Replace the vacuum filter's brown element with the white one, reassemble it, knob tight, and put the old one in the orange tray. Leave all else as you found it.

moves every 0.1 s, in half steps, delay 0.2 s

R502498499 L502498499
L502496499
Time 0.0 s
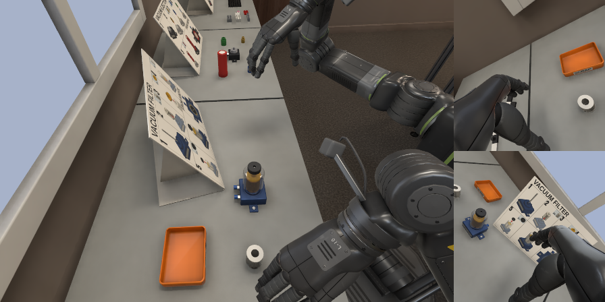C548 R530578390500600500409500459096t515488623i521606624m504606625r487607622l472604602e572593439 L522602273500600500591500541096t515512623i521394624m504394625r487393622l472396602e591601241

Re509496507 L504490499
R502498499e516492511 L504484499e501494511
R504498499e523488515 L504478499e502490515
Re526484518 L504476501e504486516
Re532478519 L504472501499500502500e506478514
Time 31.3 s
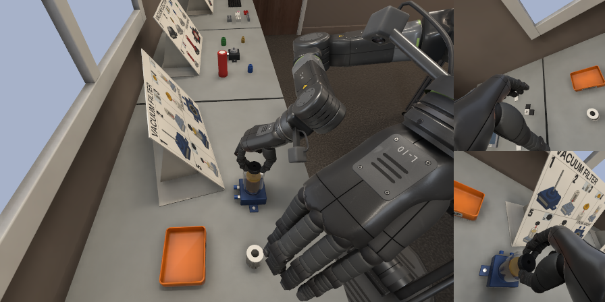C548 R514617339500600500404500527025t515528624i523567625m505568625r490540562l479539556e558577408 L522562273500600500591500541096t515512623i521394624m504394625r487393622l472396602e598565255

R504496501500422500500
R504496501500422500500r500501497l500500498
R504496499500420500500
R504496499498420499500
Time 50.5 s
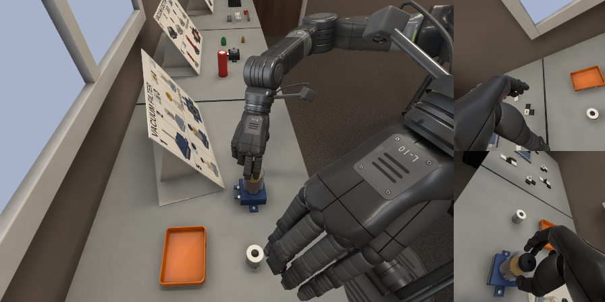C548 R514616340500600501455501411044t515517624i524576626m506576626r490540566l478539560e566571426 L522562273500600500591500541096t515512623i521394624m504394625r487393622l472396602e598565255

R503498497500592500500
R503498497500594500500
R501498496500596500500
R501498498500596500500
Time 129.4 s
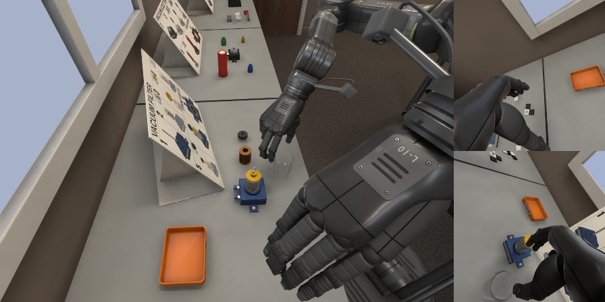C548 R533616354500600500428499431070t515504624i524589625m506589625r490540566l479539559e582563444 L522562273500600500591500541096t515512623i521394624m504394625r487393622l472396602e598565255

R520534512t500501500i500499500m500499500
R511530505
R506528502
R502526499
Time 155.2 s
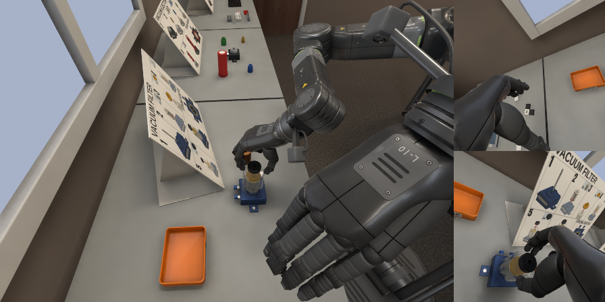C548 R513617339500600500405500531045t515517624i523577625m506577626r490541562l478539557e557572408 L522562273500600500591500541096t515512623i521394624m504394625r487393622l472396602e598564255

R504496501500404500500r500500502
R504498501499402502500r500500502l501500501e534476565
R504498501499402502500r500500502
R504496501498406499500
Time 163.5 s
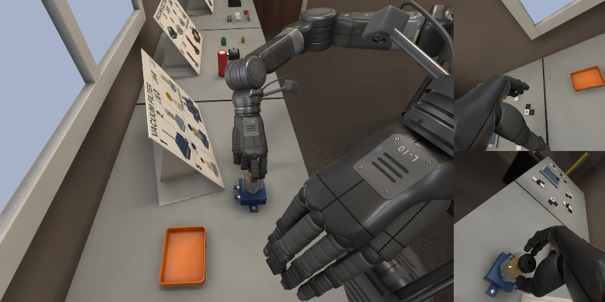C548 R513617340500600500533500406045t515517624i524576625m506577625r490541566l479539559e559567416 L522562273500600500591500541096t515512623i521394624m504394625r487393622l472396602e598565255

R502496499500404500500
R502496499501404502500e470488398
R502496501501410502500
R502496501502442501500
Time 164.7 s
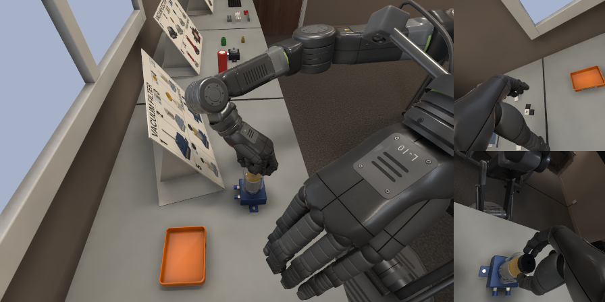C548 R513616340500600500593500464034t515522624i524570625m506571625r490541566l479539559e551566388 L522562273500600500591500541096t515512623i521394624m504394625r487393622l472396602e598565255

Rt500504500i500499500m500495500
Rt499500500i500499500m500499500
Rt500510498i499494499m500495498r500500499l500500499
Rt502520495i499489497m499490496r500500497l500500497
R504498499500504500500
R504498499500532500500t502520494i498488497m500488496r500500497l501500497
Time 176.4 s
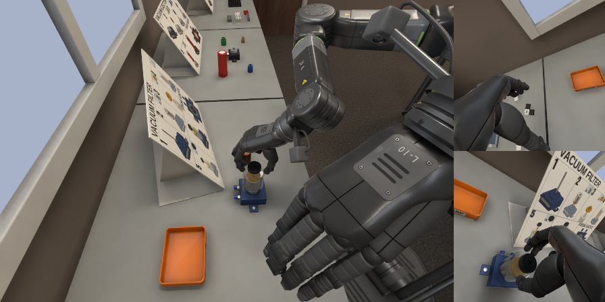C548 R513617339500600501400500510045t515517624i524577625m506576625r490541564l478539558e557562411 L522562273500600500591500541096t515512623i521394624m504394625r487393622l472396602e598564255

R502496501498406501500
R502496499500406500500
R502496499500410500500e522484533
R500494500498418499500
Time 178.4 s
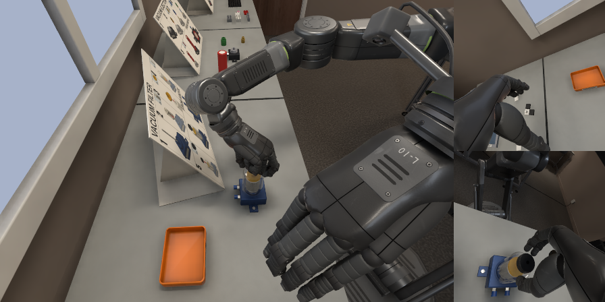C548 R513617339500600499593499464045t515517624i524577625m506576625r490541566l478539559e550562389 L522562273500600500591500541096t515512623i521394624m504394625r487393622l472396602e598565255

Rt500505500i500495500m500496500
Ri500495500m500496500
R502498499t500504500i500495500m500496500
Rt500503500i500495500m500496500
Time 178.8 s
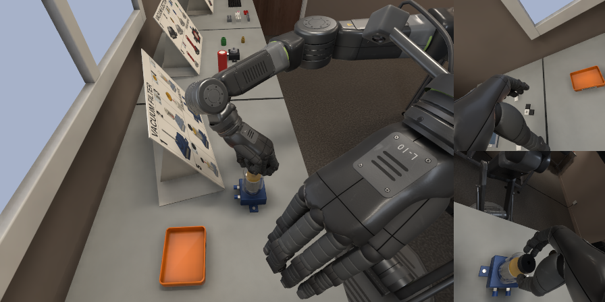C548 R513617339500600500594500465036t515521624i524572625m506573625r490541566l478539559e550562388 L522562273500600500591500541096t515512623i521394624m504394625r487393622l472396602e598565255

Rt500503500i500494500m500496500
Rt500503500i500499500m500496500
Rt500503500m500496500
Rt500501500i499496499m500499500
Rt501511497i499490498m500495498r500500498l501500499
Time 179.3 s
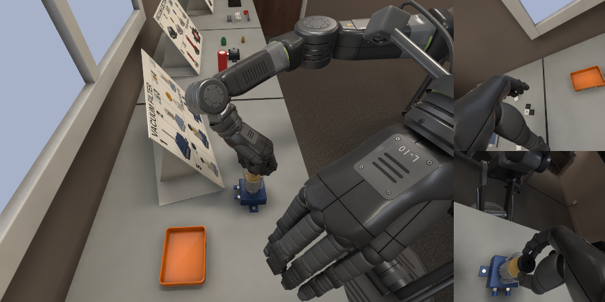C548 R513617339500600500594500465029t515525624i524568626m506568625r490541566l478539559e550562388 L522562273500600500591500541096t515512623i521394624m504394625r487393622l472396602e598565255

Rt501519495i498487497m500491497r500500497l501501497
Rt501520494m500491496
R502498501499510502500r500500497l501500497
R502498501499538502500i498488496r499500497l500500498
R502498501500564500500t502520494i498487496m500490496l500500498
R502498501500576500500t503523493i498486496m500489496r500500497l500500498
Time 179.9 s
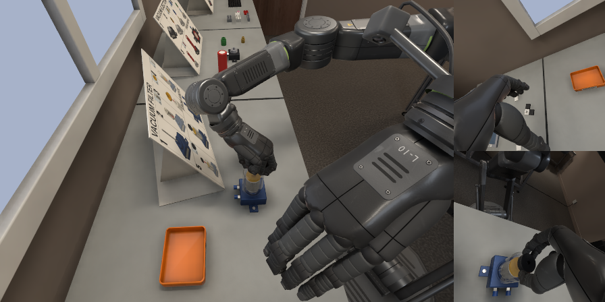C548 R513617340500600500589500454026t514527624i524567626m506568625r490540561l479540555e551562392 L522562273500600500591500541096t515512623i521394624m504394625r487393622l472396602e598565255

R504498499500580500500t504525491i498485495m499488495l500501498e525498584
R504498499500580500500r500501497l500501498
R504498499500580500500l500501498
R504498499499580502500t504525492m500488496
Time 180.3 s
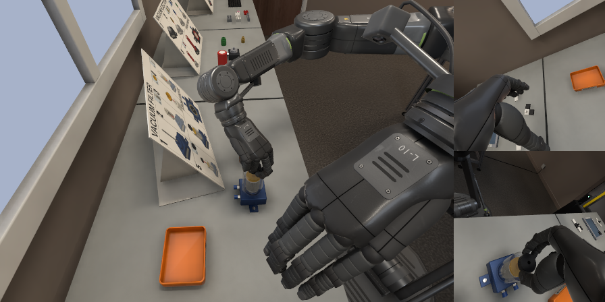C548 R513617340500600501551501414025t514527624i525566625m506567624r490541558l479541553e555562408 L522562273500600500591500541096t515512623i521394624m504394625r487393622l472396602e598564255

R504498499498580501500r500501499l500501499e534486565
R504498499498580501500
R504498499500578500500
R504498499500578500500r499501499
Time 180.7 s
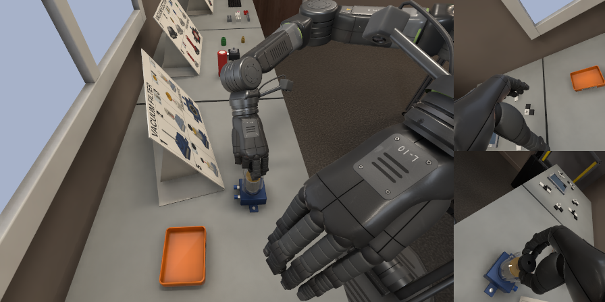C548 R513617339500600500496500400025t514527624i525566625m506567625r490542557l478542551e562560422 L522562273500600500591500541096t515512623i521394624m504394625r487393622l472396602e598564255

R504498499500576500500
R504498499500576500500
R504498499500576500500
R504498499499576502500e497510495
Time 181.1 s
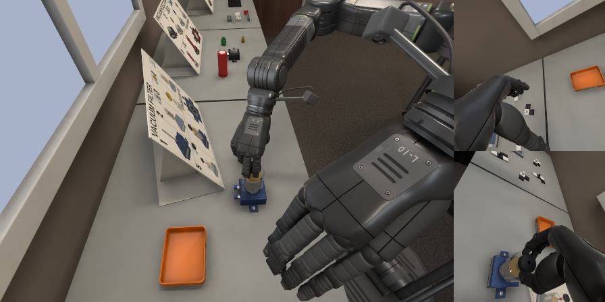C548 R514617339500600500444500417025t514527624i525566625m506567625r489543556l478542551e565557426 L522562273500600500591500541096t515512623i521394624m504394625r487393622l472396602e598564255

R505498497501578502500t505525491
R505500497502578501500
R505500497500578500500
R503500497500580500500e469504448
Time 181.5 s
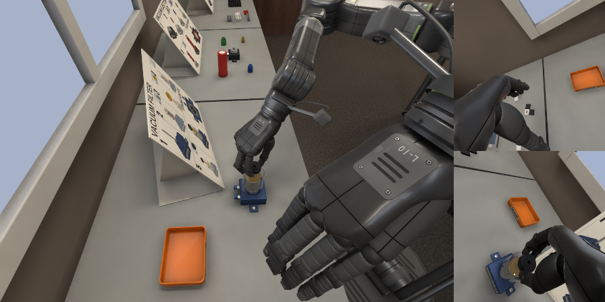C548 R514617339500600500412500453025t514527624i525566625m506567625r489543556l478542551e563559423 L522562273500600500591500541096t515512623i521394624m504394625r487393622l472396602e598564255

R503500497502580501500
R503498497502580499500
R503498497502574499500e471502434
R504498499502548501500
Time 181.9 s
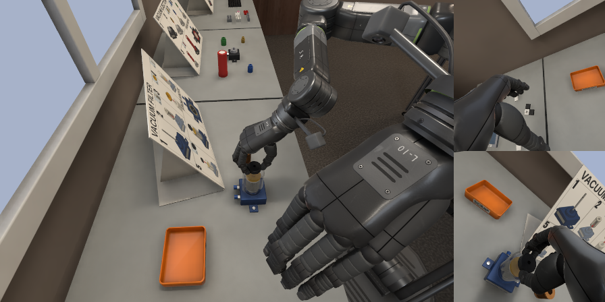C548 R513617339500600499401500515025t515527624i525566625m506567625r489543556l478542551e557560412 L522562273500600500591500541096t515512623i521394624m504394625r487393622l472396602e598565255

R504498499
hold
hold
Rt503513497i498492498m500494498
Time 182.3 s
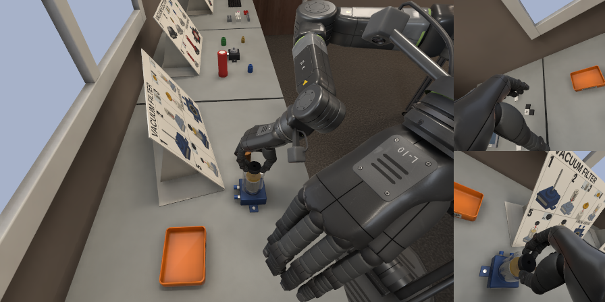C548 R513617339499600500407499536025t515527624i525566625m506567625r489543556l478542551e555560407 L522562273500600500591500541096t515512623i521394624m504394625r487393622l472396602e598564255

Rt499500500i500499500m500499500
Rt500499500i500501500m500501500
Rt500499500i500501500m500501500
Rt500498500i500502500m500502500
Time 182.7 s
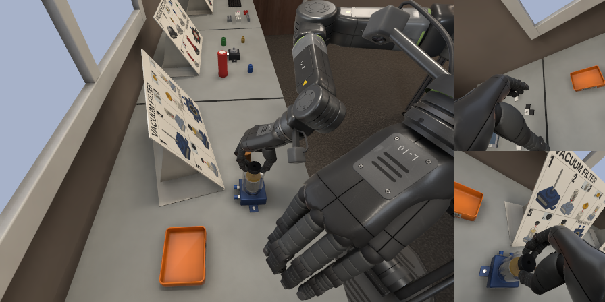C548 R513617339499600500407500536027t515525624i525568626m506568625r489543556l478542551e555560407 L522562273500600500591500541096t515512623i521394624m504394625r487393622l472396602e598564255

Rt500497500i500502500m500502500
Rt500493500i500508500m500508500r500499502l501498502
Ri499507500r500498506l500499503
Rm500504500l501498506
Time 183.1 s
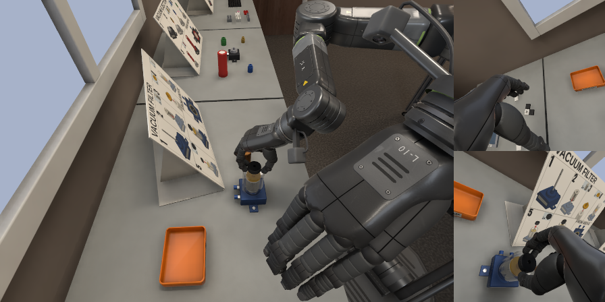C548 R514617339500600500407500536035t515522624i525572626m506572625r489542557l478541551e555560407 L522562273500600500591500541096t515512623i521394624m504394625r487393622l472396602e598565255

Rl500500504
R502498499500480500500r500500502l500500502
R502498501500442500500r500500502l500500502
R504498501500414500500
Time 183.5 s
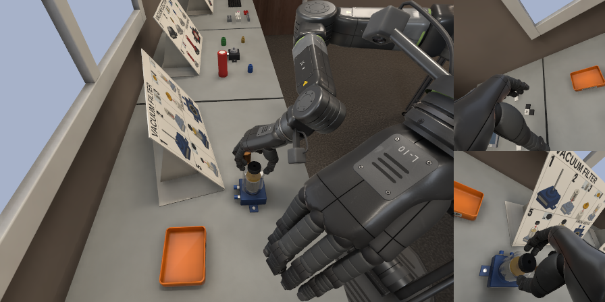C548 R513617339500600500403500526044t515518624i524577626m506577625r490541563l478540557e555560408 L522562273500600500591500541096t515512623i521394624m504394625r487393622l472396602e598564255

R503496503500404500500r500500502e537492570
R504496501500404500500r500500502l501500501
R502496499498406499500
R504498499498412499500e523488536
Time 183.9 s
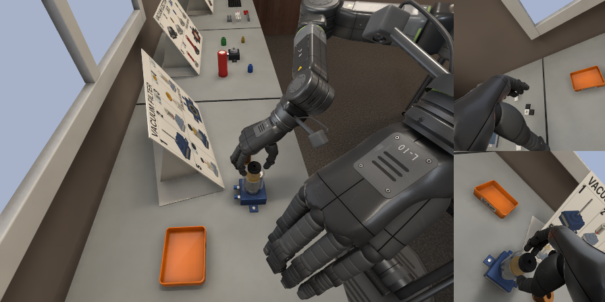C548 R514617339500600501406501467044t515518624i524577626m506577625r490541565l478540558e562558422 L522562274500600500591500541096t515512623i521394624m504394625r487393622l472396602e598564255

R502496501498418499500l500499501
R500494500498424501500
R500496500498426501500
R500498500500426500500
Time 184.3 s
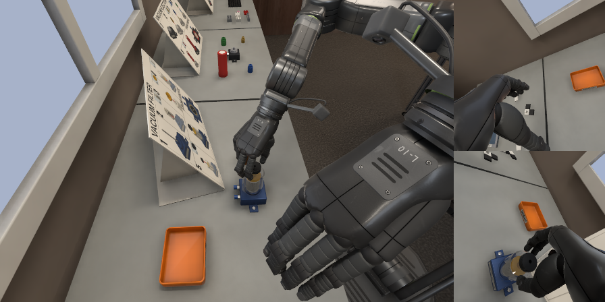C548 R514617339500600501446500416044t515518624i524577626m506577625r490540566l478539560e565557427 L522562273500600500591500541096t515512623i521394624m504394625r487393622l472396602e598565255

R501498498500424500500e482508474
R502496499498416499500
R502494499498410499500
R502496499500406500500e466514435
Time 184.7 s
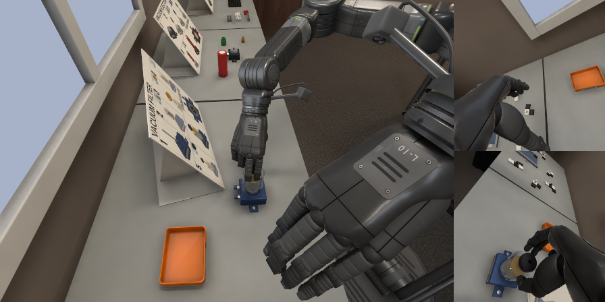C548 R513617340500600500501500400044t515518624i524577626m506577625r490540566l478539560e562559422 L522562273500600500591500541096t515512623i521394624m504394625r487393622l472396602e598565255

R503498497499404502500
R503496497499402502500
R502498499502404501500e466502399
R502498499502404501500
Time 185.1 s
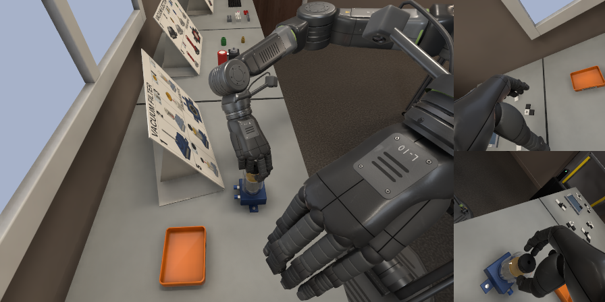C548 R513617340500600499558500419044t515518624i524577626m506577625r490540566l478539560e555562407 L522562273500600500591500541096t515512623i521394624m504394625r487393622l472396602e598565255

R502496499502412501500
R502496499502448501500
hold
hold
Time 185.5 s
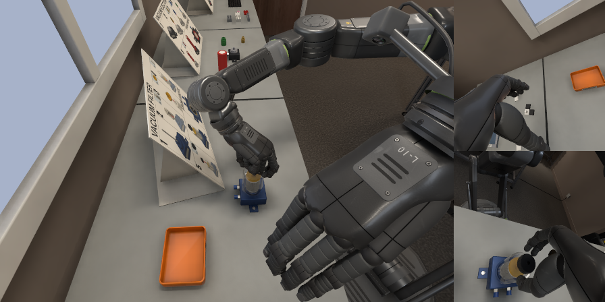C548 R513617339500600499593499464044t515518624i524577626m506577625r490540566l478539560e550562389 L522562273500600500591500541096t515512623i521394624m504394625r487393622l472396602e598565255

R504498501t500503500i500496499m501497500
R504498499502498501500t500504500i500494499m501495500
Rt500504500i500495500
Rt500503500i500496500m500495500
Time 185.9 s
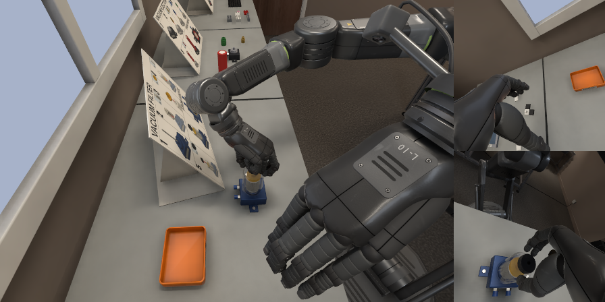C548 R513617340500600500593500464037t515520624i524572625m507573625r490540566l478539560e550562389 L522562273500600500591500541096t515512623i521394624m504394625r487393622l472396602e598564255

Rt500503500i500496500m500495500
Ri500496500m500495500
Rt500503500i500496500m500495500
Rt500503500i500496500m499500500
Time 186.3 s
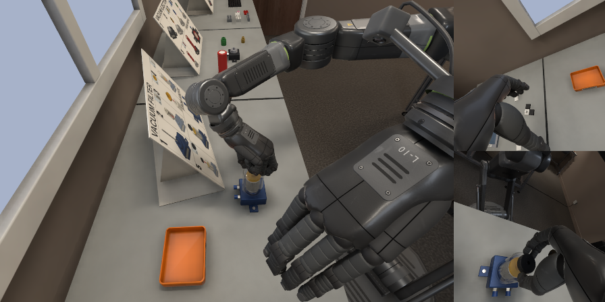C548 R513617339500600500594500465029t515523624i524567625m507567626r490540566l478539560e550562388 L522562273500600500591500541096t515512623i521394624m504394625r487393622l472396602e598564255

Rt501504500i499498500m500497499
Rt502515497i499494498m500492497r500500498l501501498
Rt502519495i499491497m500490496r500500497
Rl501501497
R502498499500508500500t502519495i498490498m499489497r500500497
R502498501500536500500r500500497l501500498e507498535
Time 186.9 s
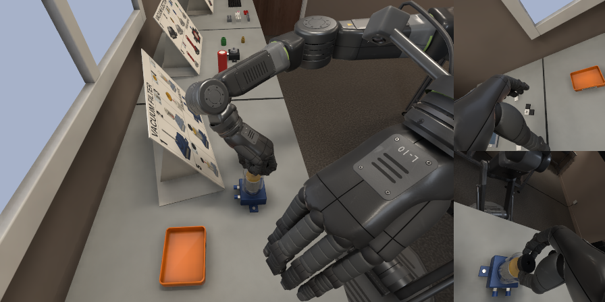C548 R513617339500600500593500464026t515526624i524566625m507567625r490541563l479540557e550562388 L522562273500600500591500541096t515512623i521394624m504394625r487393622l472396602e598564255

R504498501499564502500l500500498
R504500501499576502500t501520494i499489497m500489496r500500497l500500498
R502500501500578500500t502523493i499488496m500488495l500500498
R502498499500580500500t503526491i498487496m500486494r500501497l500501498e525496575
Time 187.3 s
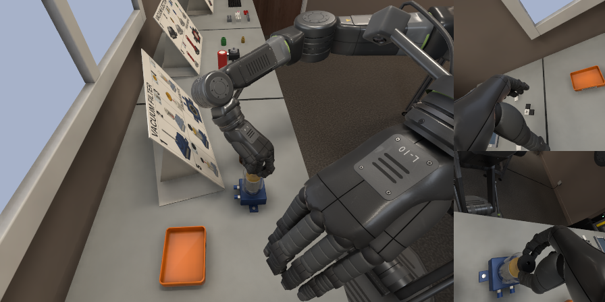C548 R513617339499600500569500428026t514525624i524566625m506566626r490540560l479540554e553562400 L522562273500600500591500541096t515512623i521394624m504394625r487393622l472396602e598565255

R502498499500580500500t503527491i498487496l500501498
R502500501498580499500r500501498l500501498
R504500501498580501500r500501498e532486565
R504500501499578502500t503524492i498488496m499487495l500501499
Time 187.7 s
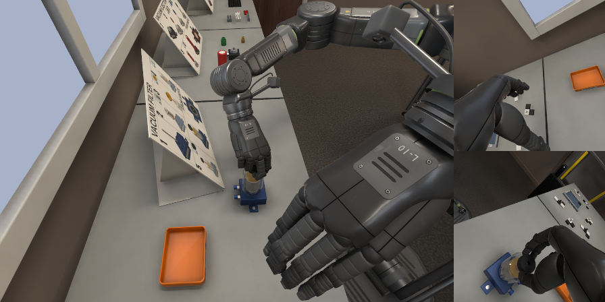C548 R513617339500600500525500403025t514526624i524565625m507566625r490541557l478541552e558561415 L522562273500600500591500541096t515512623i521394624m504394625r487393622l472396602e598564255

R504500501500578500500t504527491i497487496m499486494r500501499
R504500499500576500500r500501499
R504500499500574500500
R504500499500572500500
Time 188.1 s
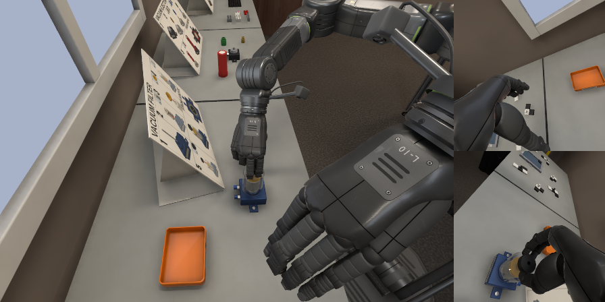C548 R513617339500600500464500407025t514526624i524566625m506566625r490543556l478542551e564557425 L522562273500600500591500541096t515512623i521394624m504394625r487393622l472396602e598565255

R504500499500570500500e505502505
R504500499502572501500
R504500499502578501500
R505500497502580501500
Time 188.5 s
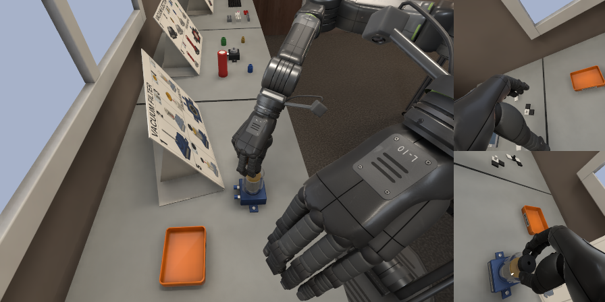C548 R513617339500600500427500432025t514526624i524566625m506566625r490543556l478542551e565556426 L522561273500600500591500541096t515512623i521394624m504394625r487393622l472396602e598564255

R505500497500580500500
R505500497502580501500e470500452
R505498497502580501500
R505498497502578501500
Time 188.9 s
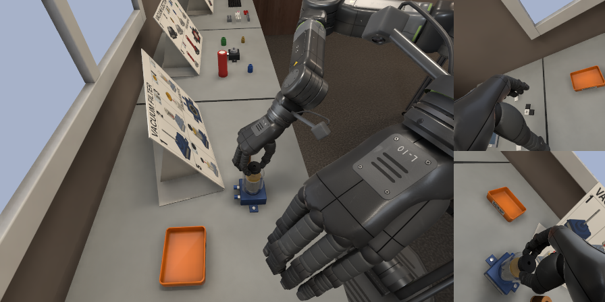C548 R513617339500600499401500490025t513526624i524566625m506567625r490543556l478542551e560557419 L522562273500600500591500541096t515512623i521394624m504394625r487393622l472396602e598564255

R504500499502578499500
R504500499502556499500
R505498497502526499500
hold
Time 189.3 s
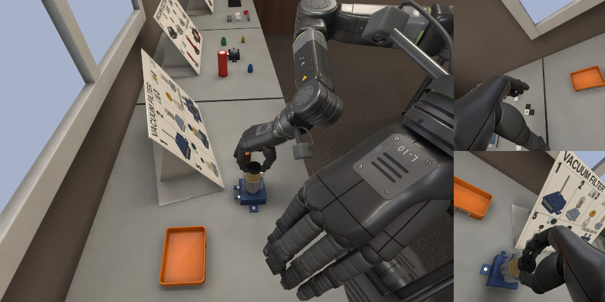C548 R513617339500600499406500535025t514526624i524566625m506567625r490543556l478542551e555558408 L522562273500600500591500541096t515512623i521394624m504394625r487393622l472396602e598565255

hold
R507500498502500501500t505524492i498487496m500486495
Rt502511497i499494498m500494498
Rt499500500i500501500m499500500
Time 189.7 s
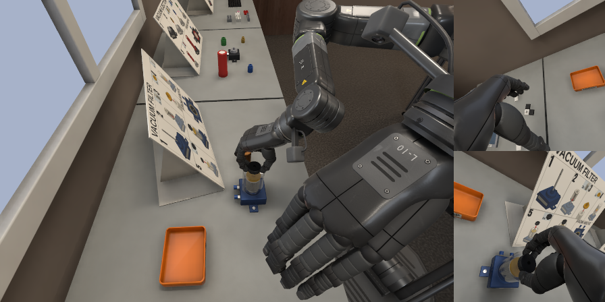C548 R513617339499600500407499536025t514526624i524566625m506567625r490543556l478542551e555558407 L522562273500600500591500541096t515512623i521394624m504394625r487393622l472396602e598565255

R505498497t499499500m500501500
Rt500498500i500501500m500501500
Rt500498500i500501500m500501500
Rt500496500i500503500m500503500
Rt501493500i500508500m500508499r500500503l501498502
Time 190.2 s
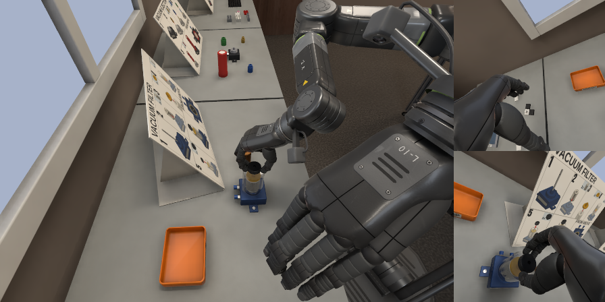C548 R513617339499600500407500536031t514524624i524569626m506570626r490543556l478542551e554558407 L522562273500600500591500541096t515512623i521394624m504394625r487393622l472396602e598565255

Rm501508499r500499503l500499503
R502498501i500504500m501504500r500498507l501498505
Rr500499504
R502498501500472500500m500499500l500500502e509492521
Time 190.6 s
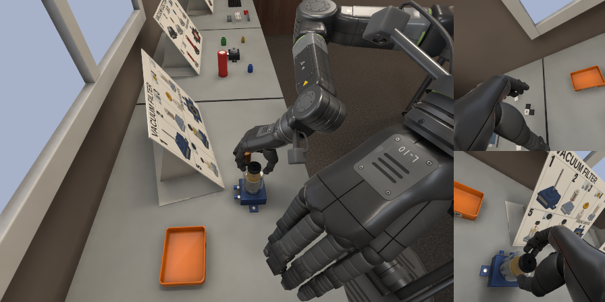C548 R514617339500600500407500536044t514518624i524576626m506577625r490542558l478541553e554559407 L522562273500600500591500541096t515512623i521394624m504394625r487393622l472396602e598565255

R502496499500434500500r500500502l500500502
R504496501500412500500
R506496502500404500500r500500502
R504496501500406500500r500500502l500500502e536494564
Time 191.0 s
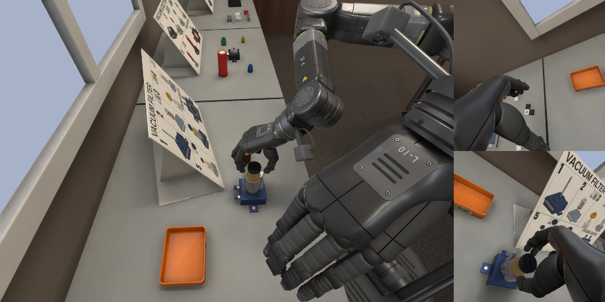C548 R513617339500600500400500506045t514517624i524577626m506577625r490541563l478540557e558557416 L522562273500600500591500541096t515512623i521394624m504394625r487393622l472396602e598564255

R502498501498406499500
R501498498498412499500e521486531
R500496500498420501500r500499501l501500501
R500494500498424501500
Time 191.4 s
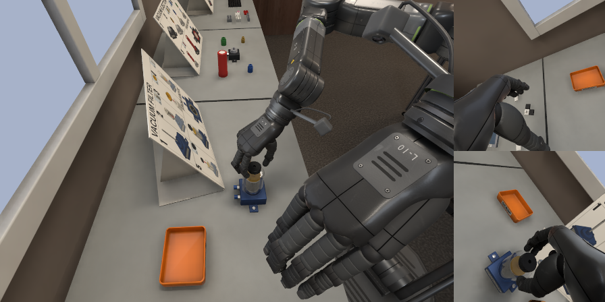C548 R514618339501600501423501436045t514517624i524577626m506576625r490541565l478539559e564556425 L522562273500600500591500541096t515512623i521394624m504394625r487393622l472396602e598565255

R502498501500426500500
R502496501500428500500e491506487
R502496501500424500500
R502496499498416501500
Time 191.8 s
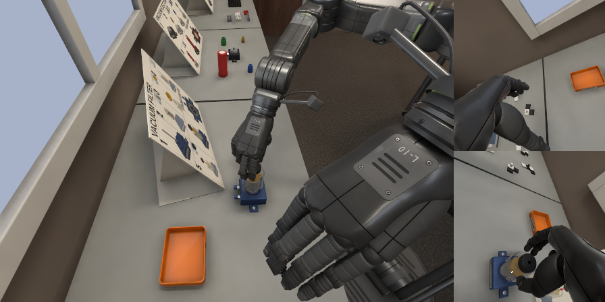C548 R514617340500600501467501406045t514517624i524577626m506576625r490540566l479539560e564556425 L522562273500600500591500541096t515512623i521394624m504394625r487393622l472396602e598564255

R503496497498408499500e471518448
R502498499500404500500
R501496498500404500500
R502498499500404500500
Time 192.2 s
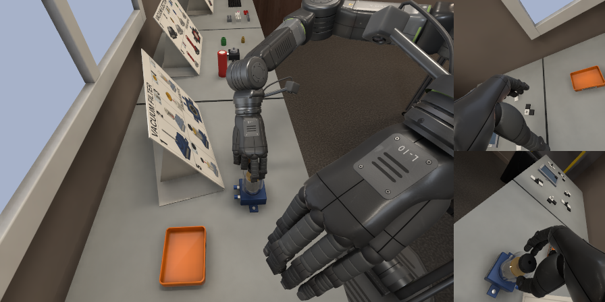C548 R513617340500600500529500404045t514517624i524577626m506576625r490540566l479539560e558560415 L522562273500600500591500541096t515512623i521394624m504394625r487393622l472396602e598565255

R502498499502404501500e469500400
R502498499501402502500
R502496499502416501500
R504498499502454501500
